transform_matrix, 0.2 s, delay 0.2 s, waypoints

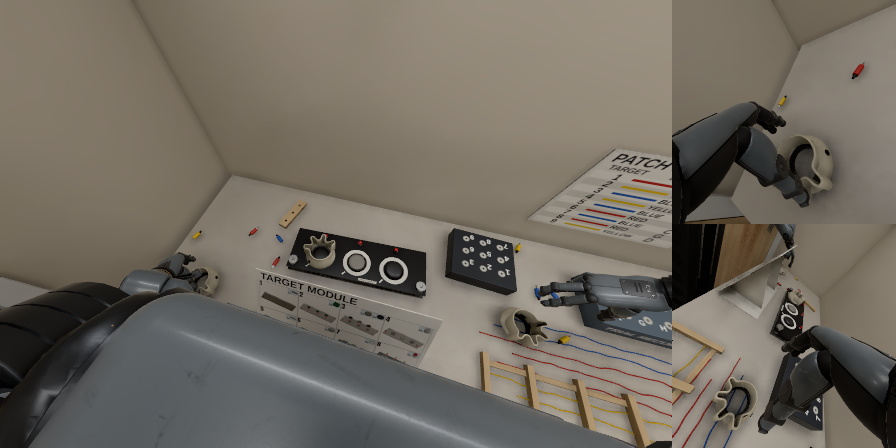R 392 -469 218, 0 0 -100, 8 100 0, 96, tips 17 -13 122, 29 102 125, 6 107 125, -13 40 67. L 217 520 83, 0 0 -100, -68 -74 0, 96, tips 17 11 123, 29 -105 124, 6 -105 124, -13 -40 66. Base. Head 17 57. Camera 117 20 758, 52 16 -84, 29 -96 0
right matrix: -0.997 0.083 0.000 0.392 0.083 0.997 0.003 -0.469 0.000 0.003 -1.000 0.218; gripper: 0.096; thumb: 0.017 -0.013 0.122; index: 0.029 0.102 0.125; middle: 0.006 0.107 0.125; ring: -0.013 0.040 0.067
left matrix: 0.735 -0.678 -0.002 0.217 -0.678 -0.735 -0.002 0.520 0.000 0.003 -1.000 0.083; gripper: 0.096; thumb: 0.017 0.011 0.123; index: 0.029 -0.105 0.124; middle: 0.006 -0.105 0.124; ring: -0.013 -0.040 0.066
base: 0.000 0.000 0.000
head: 0.299 1.000

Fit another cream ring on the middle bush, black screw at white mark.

right matrix: -0.996 0.085 0.004 0.393 0.085 0.996 0.004 -0.469 -0.003 0.004 -1.000 0.218; index: 0.030 0.106 0.123; ring: -0.013 0.040 0.066
left matrix: 0.735 -0.678 -0.001 0.216 -0.678 -0.735 -0.002 0.521 0.000 0.003 -1.000 0.073; middle: 0.006 -0.105 0.125
head: 0.289 0.997
